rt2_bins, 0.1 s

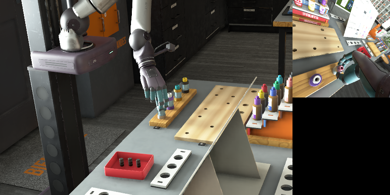R 509 -160 65, 0 3 -100, 73 -68 -2, 20, tips 15 29 124, 24 66 125, 5 64 124, -10 43 56, -22 41 51. Base. Camera 1266 -1505 733, -48 79 -38, 87 49 -8

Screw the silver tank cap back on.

0 128 128 128 129 127 113 239 128 128 128 128 128 128 128 128 128 128 128 128 128 128 128 128 128 128
